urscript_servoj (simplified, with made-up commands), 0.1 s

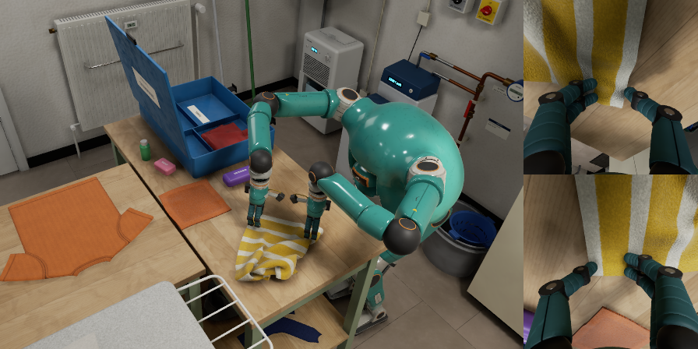R joints 129 38 -84 78 101 -86 19, 560 8 819, 1 0 -100, 66 75 1, 37, tips 0 -28 146, 12 26 147, -12 27 147. L joints 119 69 -73 125 -80 90 -48, 421 133 828, -1 1 -100, -66 -75 0, 37, tips 0 28 146, 12 -27 147, -12 -26 146. Torso joints 309. Base. Camera 1048 989 1925, -34 -68 -64, -91 42 4
right: servoj([2.2484, 0.6630, -1.4628, 1.3690, 1.7562, -1.5043, 0.3362])
right: rq_move(179)
right: set_thumb([0.000, -0.028, 0.146])
right: set_index([0.012, 0.026, 0.147])
right: set_middle([-0.012, 0.027, 0.147])
left: servoj([2.0819, 1.1982, -1.2668, 2.1743, -1.3899, 1.5654, -0.8412])
left: rq_move(180)
left: set_thumb([0.000, 0.028, 0.146])
left: set_index([0.012, -0.027, 0.147])
left: set_middle([-0.012, -0.026, 0.146])
set_torso([0.309])
set_base([0.000, 0.000, 0.0000])

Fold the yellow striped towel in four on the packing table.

right: servoj([2.2447, 0.6616, -1.4652, 1.3685, 1.7557, -1.5027, 0.3355])
right: rq_move(175)
right: set_thumb([0.000, -0.029, 0.146])
right: set_index([0.012, 0.027, 0.147])
right: set_middle([-0.012, 0.028, 0.147])
left: servoj([2.0731, 1.1996, -1.2702, 2.1764, -1.3994, 1.5596, -0.8440])
left: rq_move(179)
left: set_middle([-0.012, -0.027, 0.147])
set_base([0.000, 0.000, -0.0001])
